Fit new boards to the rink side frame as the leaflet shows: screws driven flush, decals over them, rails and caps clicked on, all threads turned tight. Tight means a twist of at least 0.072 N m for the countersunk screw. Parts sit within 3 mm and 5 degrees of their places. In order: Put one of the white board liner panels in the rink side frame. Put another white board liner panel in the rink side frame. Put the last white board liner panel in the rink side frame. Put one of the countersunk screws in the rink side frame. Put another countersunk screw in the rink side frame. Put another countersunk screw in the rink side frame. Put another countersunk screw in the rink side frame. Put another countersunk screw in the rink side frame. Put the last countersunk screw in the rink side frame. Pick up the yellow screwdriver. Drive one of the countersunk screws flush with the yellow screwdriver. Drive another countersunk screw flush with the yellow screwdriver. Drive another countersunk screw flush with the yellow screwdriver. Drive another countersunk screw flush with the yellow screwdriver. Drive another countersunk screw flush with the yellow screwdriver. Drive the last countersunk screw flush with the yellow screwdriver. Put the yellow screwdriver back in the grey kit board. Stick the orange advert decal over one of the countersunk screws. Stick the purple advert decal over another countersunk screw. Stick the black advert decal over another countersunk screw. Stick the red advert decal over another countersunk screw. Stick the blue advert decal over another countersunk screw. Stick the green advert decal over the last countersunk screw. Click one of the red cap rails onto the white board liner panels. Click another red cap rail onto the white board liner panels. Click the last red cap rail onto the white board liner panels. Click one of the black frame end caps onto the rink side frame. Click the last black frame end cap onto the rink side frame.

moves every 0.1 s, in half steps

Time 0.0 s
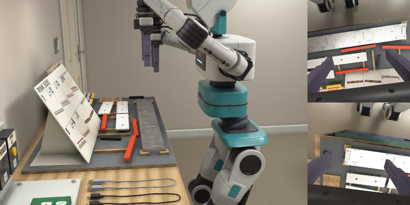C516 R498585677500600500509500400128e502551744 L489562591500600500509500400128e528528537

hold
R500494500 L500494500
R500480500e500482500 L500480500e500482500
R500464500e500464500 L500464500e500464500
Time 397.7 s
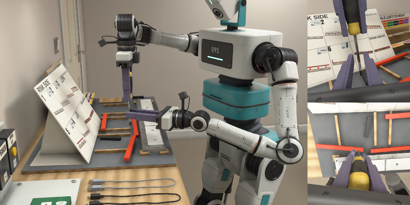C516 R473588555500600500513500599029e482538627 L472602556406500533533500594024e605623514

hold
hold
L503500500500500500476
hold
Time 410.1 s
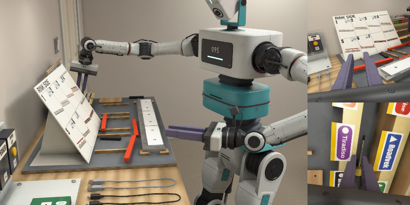C516 R402617670477597504403477491013e486564697 L507602511406500533533500594024e636566479

R543480427493498530500
R549484419492498534500
R553492415492498534500
R553504415492498534500
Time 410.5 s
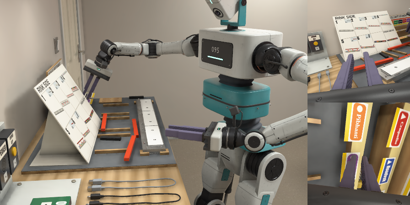C516 R414614651450587499413451491013e494564708 L507602511406500533533500594024e636566479

R550512418492498534500
R549514422492498531500
R542512436493498527500
R527508456494498518500
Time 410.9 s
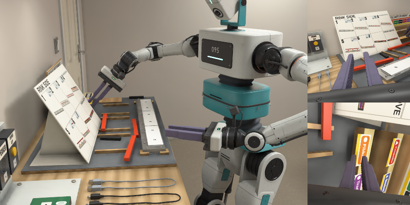C516 R424617636432573495427432493013e497568710 L507602511406500533533500594024e636566479

R514506473497498510500
hold
hold
hold
hold
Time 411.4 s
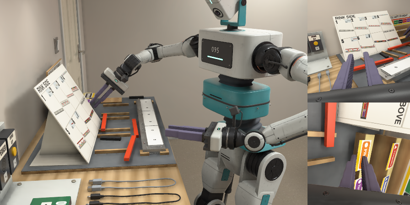C516 R425617634430571494429430494013e496569709 L507602511406500533533500594024e636566479

R490510500
R481520499
R480524497501500498500
R482518497
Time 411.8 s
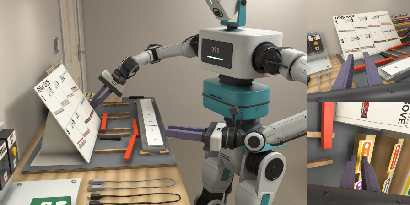C516 R422620634430571494429430494013e495571708 L507602511406500533533500594024e636566479

R488502499
R491488499
R488486499
R481492499
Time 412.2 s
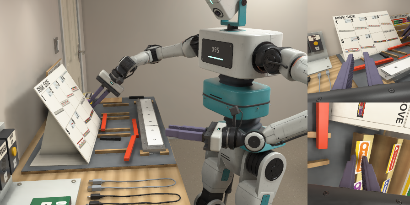C516 R420620633431572494428431493014e495571707 L507602511406500533533500594024e636566479

R484504498
R490516500498500499486
R496522499498500499500
R496512499
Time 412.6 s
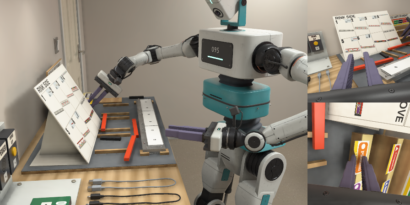C516 R418621633431572494428431494010e494572706 L507602511406500533533500594024e636567479

hold
hold
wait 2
R500494500
R500492500
